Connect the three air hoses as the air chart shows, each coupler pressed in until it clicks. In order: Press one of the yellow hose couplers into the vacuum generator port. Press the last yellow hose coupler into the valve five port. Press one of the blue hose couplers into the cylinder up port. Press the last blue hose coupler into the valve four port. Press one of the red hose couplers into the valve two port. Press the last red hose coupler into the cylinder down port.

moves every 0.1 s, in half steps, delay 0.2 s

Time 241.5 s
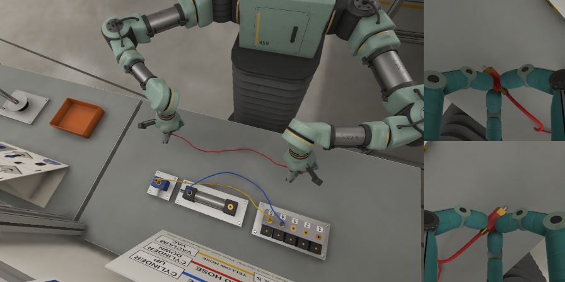C565 R440691347481598499515504599011t500483633i508505631m488508633e413623406 L554691304512599490440500420011t500516632i509495632m488492633e617634317

R589478406472520471500i499499499m503496497 L511478436502486539500
R589482404474520471500i500499500m502496497 L510482434502484539500
R587486405474520471500i499499500m503495497 L510486434502484539500
R586488403471520469500i498499499m504495496 L507488432503484541500
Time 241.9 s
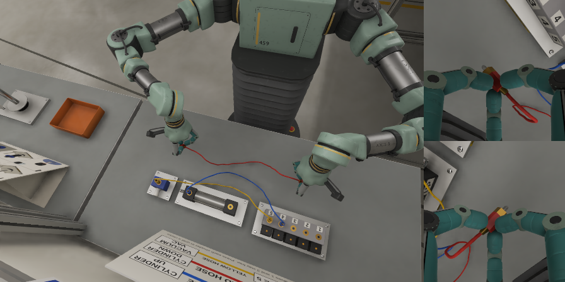C565 R456688330497599484529516594011t500483632i508505631m488507633e417627397 L555687292489599492448488415011t500516632i509495632m488492633e627639320

R584494403471520469500t500504498 L507492432502486539500
R584496401471518469500t500505497i497499498m505494495 L507496430502486539500
R584502401472518471500t500506496m506494494 L507502430502486539500i501500500
R584504401472520471500 L506506429503484541500t500495497
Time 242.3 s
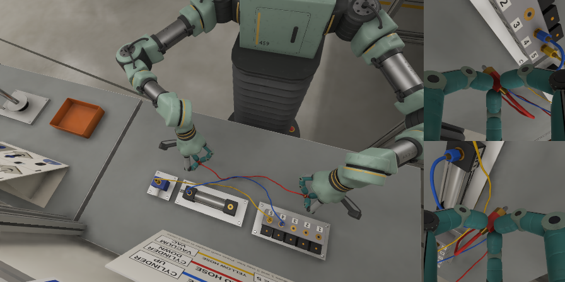C565 R471686312512594468544524587010t500483633i507504630m488507633e423635388 L555686280467594493460479411011t500516632i509495632m488492633e632645323

R582510402472520471500i499499500 L504510429502484539500
R578514403472520473500m506493494 L502514430502484537500i499501500m506507495
R568522411476516476500 L499520437502488533500t500494497i498501499m506508494
R557528423479514480500 L500528448500490527500m507508494
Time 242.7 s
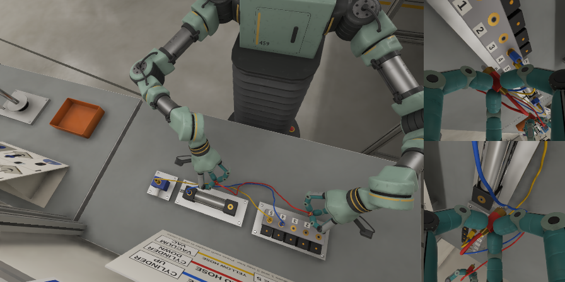C565 R486688293523585452558528577009t500483632i506504629m488508632e433646380 L556688267446584490474473407011t500516632i510495632m488492633e633652325

R536534444484510484500 L498532463500492519500
R521534462489506491500 L496532476499494511500t500496498i501500501m504506496
R508528480494504496500 L496524487i501500501
R501520491t500504497i502501502m504494495 L496518495t500496497m505507495
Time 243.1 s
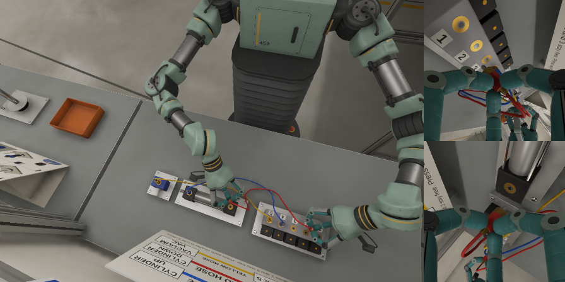C565 R494693281528577442566529570009t500483632i506504630m488507632e441655375 L555693259436576488483471406011t500516632i509495632m488492633e629658326

hold
hold
Rm504494496
hold
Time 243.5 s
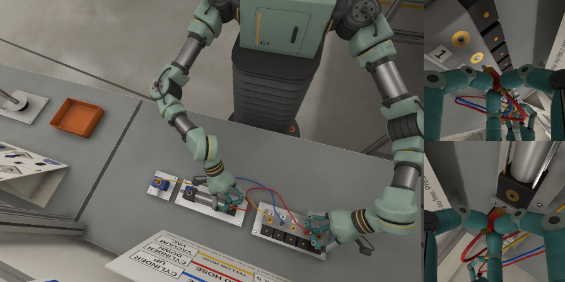C565 R495696279528576441567529569010t500483632i508505631m488507632e442657375 L555696258436576488483471406011t500516632i510495632m488492633e628659326

hold
R499498503
hold
L497494503
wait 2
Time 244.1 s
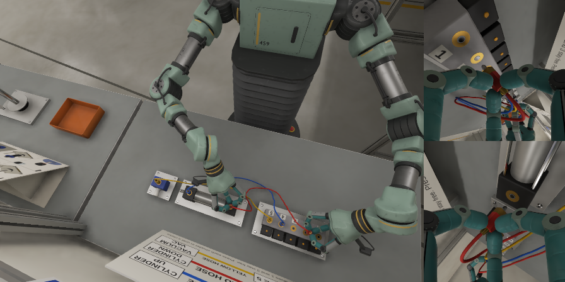C565 R495696279528576441567529569011t500483632i508505631m488507632e442657375 L555696258436576488484471406011t500516632i510495632m488492633e628659326

L497496505
hold
hold
R499500504498498501500 L499502504500502500500
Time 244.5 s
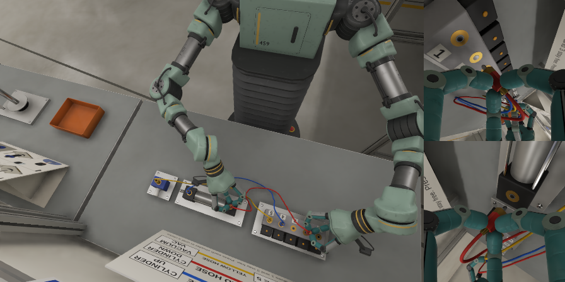C565 R495696279528576441567529569010t500483632i508505631m488507632e442657375 L554696258436576488484471406011t500516632i510495632m488492633e628659326

R497506505497496503500 L499506504498502501500
R497512505497496503500 L499512504498504501500
R495518504497496503500 L499514503
R497518503 L499516503498502501500
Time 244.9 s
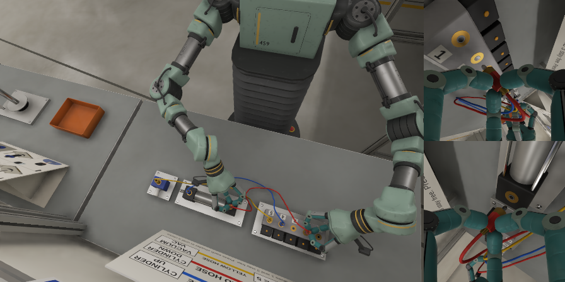C565 R495698280528576441565531570011t500483632i508505631m488507632e442658375 L554697258436576488482470406011t500516632i510495632m488492633e628660326

R497516503501498502500 L499516504499502498500
R499510504506498504500 L501512504499502492500
R499508504515498508500 L501506504503502482500
R499506504525498513500 L501504504503502470500t500498499i498501498m504504497
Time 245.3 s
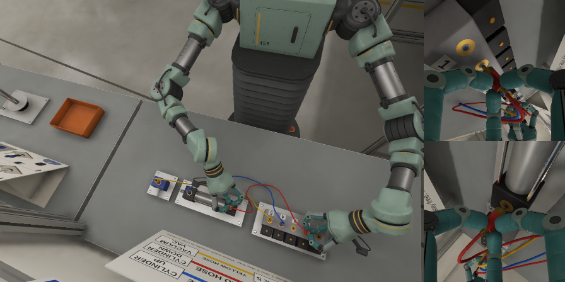C565 R494701280528576441564531571011t500483632i508505631m488507632e443659376 L554700258436576489481470407012t500516632i510495632m488492633e627661326

R497504505535498518500i497498497m505495496 L501502504506502460500m503503498
R497502505542498520500t500505497i496498497 L501500504506502454500t500496499i497501498m504504497
R498500507545498521500i496498497m506495496 L503498501507502451500t500496498i498501498m505504496
R498500507545500521500 L503498503507504451500t500495497i498501498
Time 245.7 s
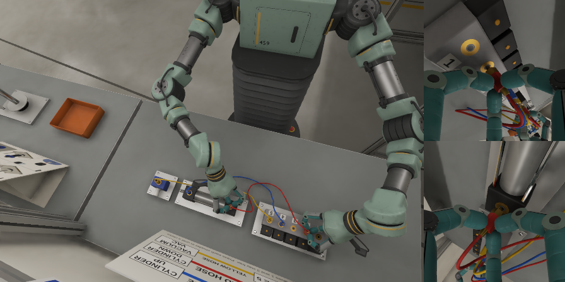C565 R494701280521587456560524576010t500483632i506504630m487506632e448651369 L555701258452588492474477406011t500517632i508496631m487493633e621655322

R498500507543500522500 L503498503508504453500i498501498m506505495
R498502507537500517500 L503498503506502460500t500494497i498501498m507506495
R500502506528500514500 L503500503505502469500t500495497i498501499
R498504507518500509500 L503502503502500480500
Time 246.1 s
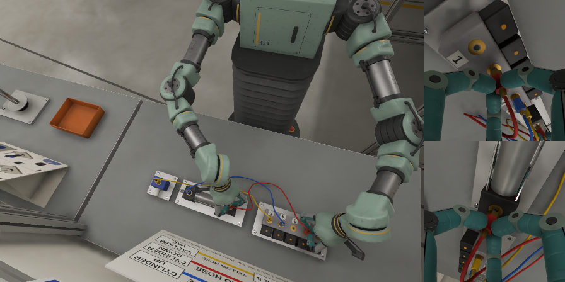C565 R493701281510597479557511581008t500483632i504503628m487507632e461641359 L556701258477597497468489406009t500516632i506497629m487492633e610648318

L501502504501500489500
R498504507505500503500 Lt500494497m508505495
L501502504
hold
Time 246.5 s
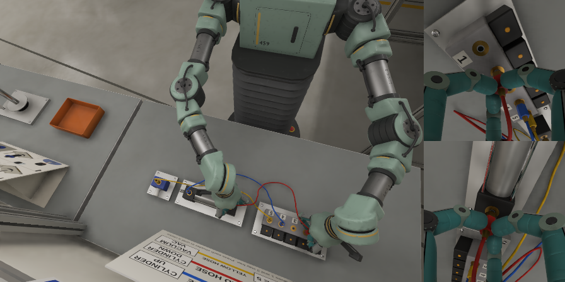C565 R493702281506599486557508582008t500483632i504503628m487507632e467638357 L557701258485599498467493406009t500516632i505497628m487491633e606646317

hold
Rt500505498i501500501m506494495
hold
Rt500508496i497498497m510492492 Lt500492496i495503497m511509493
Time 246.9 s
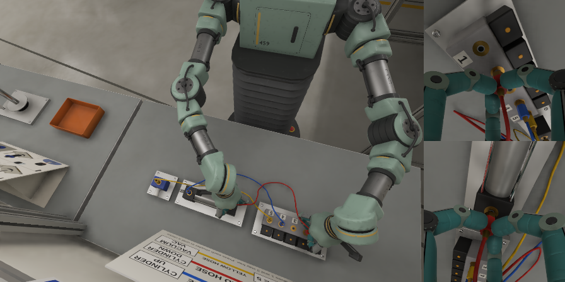C565 R493702282506599487557507582008t500483632i504503628m487508632e468638357 L557701258486599498467493406009t500516632i505497629m488491632e606646317

R498504507t500510495i494496495m512490490 Lt500490494i493504495m513510490
R498506507m513490489 L499504503
R496508508 L499506503t500489493i492504494m514510489
R496510508t500510494i494497495 L499508503
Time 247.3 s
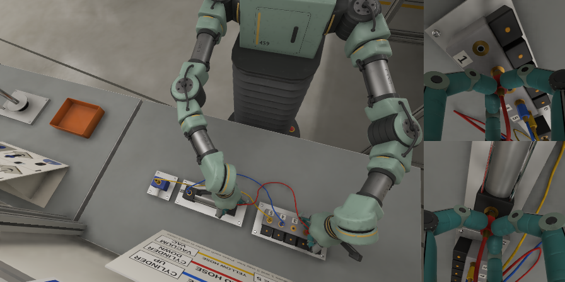C565 R493702282506599487557507582008t500483632i504502628m487508632e467638357 L557701258486599498467493406009t500516632i505497629m488491633e606646317

R496512508 L501510504
L503512503
R497512505 L503510503
hold
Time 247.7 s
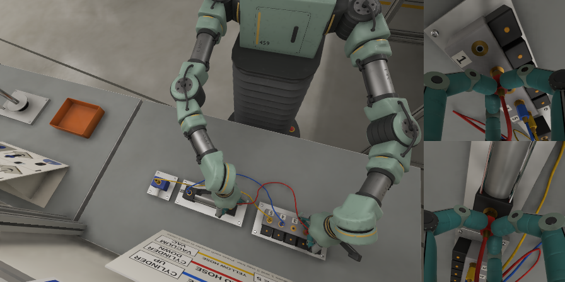C565 R493702282506599486557508582008t500483632i504503628m487508632e467639357 L556701258485599497467493406009t500516632i505497629m488491633e606647317

hold
hold
L499498503500500500500
hold
hold
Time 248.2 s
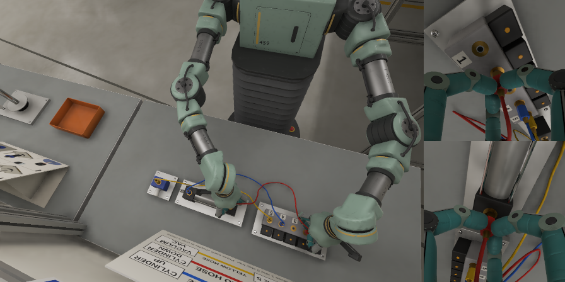C565 R493702282506599486557508582008t500483631i504503628m487508632e467639357 L556702258485599497467492406008t500516632i505497629m488491633e606647317

hold
hold
L499496504
hold
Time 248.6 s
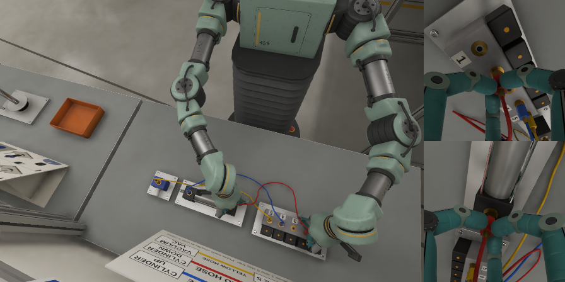C565 R493702282506599487557508582008t500483631i504503628m487508632e467639357 L556701258485599497467493406008t500515632i505497629m488491633e606647317

Rt500510495i495497497
hold
Rt500508496i496498497m511491491 L499498503t500489494
R496508508t500503498i498499499m505496497 L501502502t500492496i496502497m511509492
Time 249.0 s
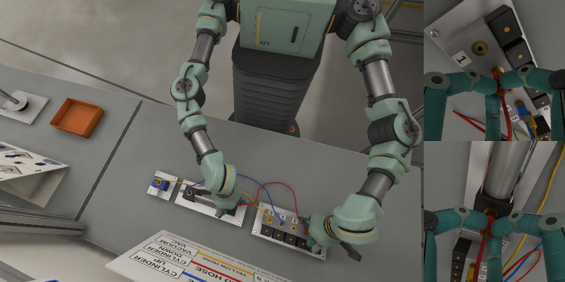C565 R493702282506599487557508582008t500483632i504503628m487508632e467639357 L556701258485599497467492406008t500515632i505497629m488491633e606647317

Rt500499500i501500500m499500500 L501506504501500497500t500498498i504498501m503504496
R496506506t500498500i502501500m498501500 L503506503t500503500i511494504m497501499
R497502505t500496500i503502500m497502500 L501504504t500504500i512493504m496500499
R501494502i503502500 L499500503t500504501m495500501
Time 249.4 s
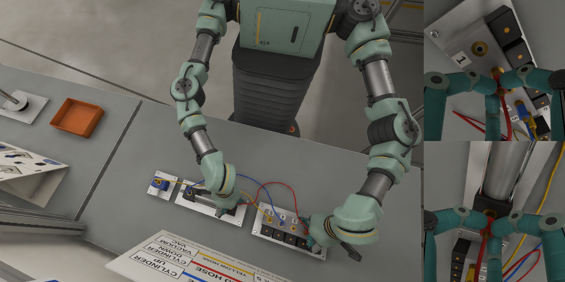C565 R493703282506599487557507582010t500482632i504503628m486508632e467639357 L556702258486599498467493406011t500516632i507495630m487491632e606647317

R503490501t500499500i506504501 L495494504i504498501
R504490499t500501501i508504503 L493490504t500501500
R505492496i508504504 L489490504
R506494492 L488492502t500499500m501500500
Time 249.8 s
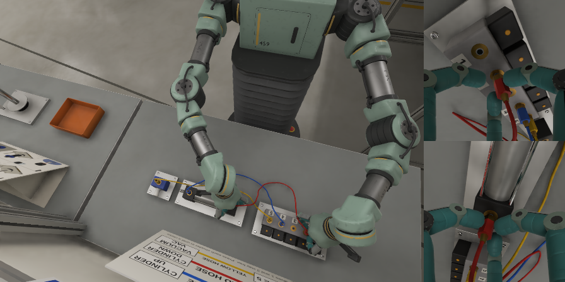C565 R493703281506599487557507582018t500480632i510506629m484510632e467639357 L556702258486599498467494406023t500520633i516490633m483491633e605647317

R506494492t500504500i500500502m502498500 L488494502t500496500i497502500m503501500
R504496492t500506500i497498501m504497500 L488494502t500495500i496503500m505502500
R503496497 L490496503t500495500
Rt500504500i496498500m504498500 Lt500496500i496503500m505503500
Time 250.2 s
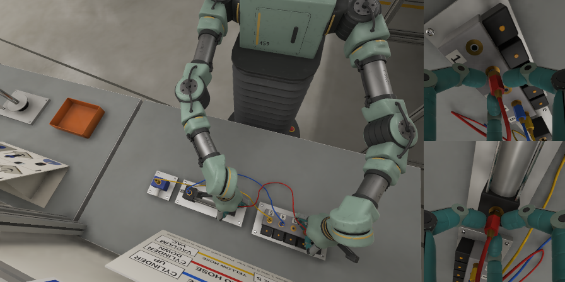C565 R494702279506599487557507582017t500484632i514508632m485508632e472638355 L554702257486599498467494406018t500517633i514492633m485491633e603646317

R501498504t500499500i501500500m504498500 L497500505t500496500i495502500m505503500
R499502504m504498500 L499502504t500501500i495502500m500500499
R500504506t500506496i491495494m508496494 L501504504t500494496i491505494m509506493
R498508507t500512492i484491488m514492488 L504508505t500487491i482510485m518511485
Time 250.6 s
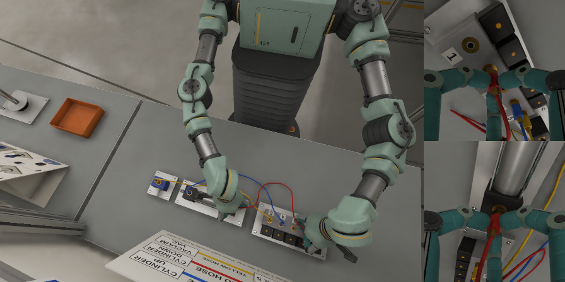C565 R494702279506599487557507582013t500485633i513507633m489506633e473638355 L554702257486599498467493406012t500514633i512493634m488493634e602646317

R496512508 L502512506t500481486i477513476m525514477
R498516507t500512492i482490486m515492487 L501516504i477513477
R497520505t500513492i480489485m516491486 L499522503m523513479
R499524504t500514491i479488483m518489484 L499524503500500500500
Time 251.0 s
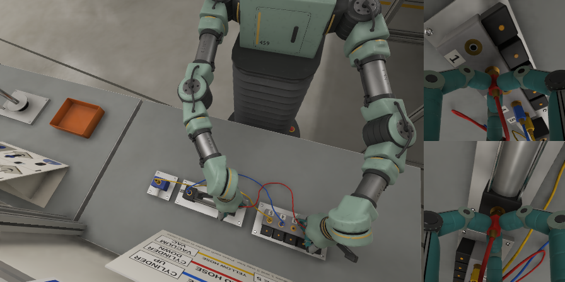C565 R494703279506599487557507582009t500488631i512507632m491506631e473639355 L555702258486599497467493406009t500512631i511493633m489494632e603647317

R499526503t500516489i477486480m520488482 L499526503
L499522503
hold
hold
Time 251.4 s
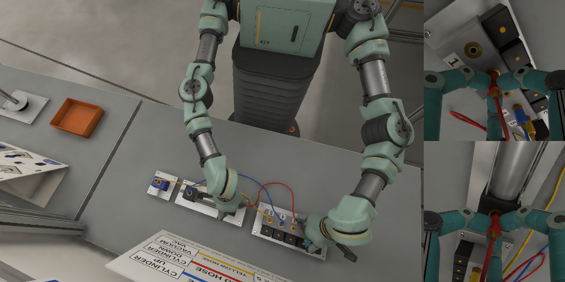C565 R494704280506599487557508582009t500488631i512507632m490506631e473640355 L555704258486599497467492406009t500512631i511493632m489494632e602648317

Rt500514490i479488482m518490484 L499516504t500485489i479512480m521512481
R499514503t500504496i489494491m508496493 L499514504t500495495i490506490m511506491
R499512504t500492501i504502499m494504500 L499512504t500508500i505498498m496497499
R499506504t500486503i510506501m487507502 L499508503t500514502i512494500m489493501
R499498504t500485504i512507503m486509504 L499498503t500515504i513492502m487492503
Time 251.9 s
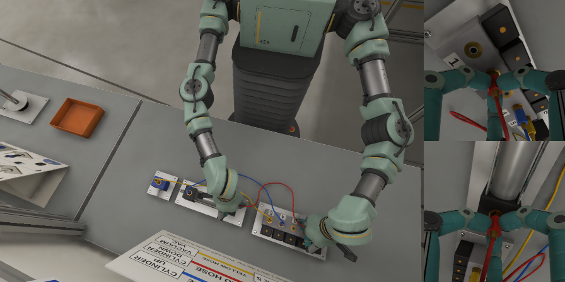C565 R494705280506599487557507582009t500487630i512507631m490506630e473640355 L555704258486599497467493406009t500512630i511494631m488494631e602648317

R500480506t500491502m489506503 L501480504t500510502m488493503
R499464511t500498500i504502501m496502501 L505464509t500503500i504497501m493495501
R497454518 L510454511m496497501
R493444523 L514444512t500499500m501500500
